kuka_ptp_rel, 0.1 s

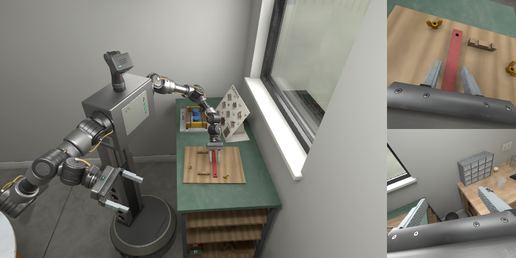R joints -28 79 74 133 -65 -5 -65, 461 -473 557, 93 21 -31, 21 -98 -1, 110. L joints 40 54 -71 90 -33 5 -137, 508 267 46, 29 -64 -71, -91 -42 0, 44. Torso joints 928. Base. Camera 853 -840 1229, -33 71 -62, 91 42 0

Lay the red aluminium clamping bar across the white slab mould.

L: PTP_REL {A1 -0.16, A2 -0.44, A3 -0.16, A4 -0.82, A5 0.23, A6 0.32, A7 -0.40}
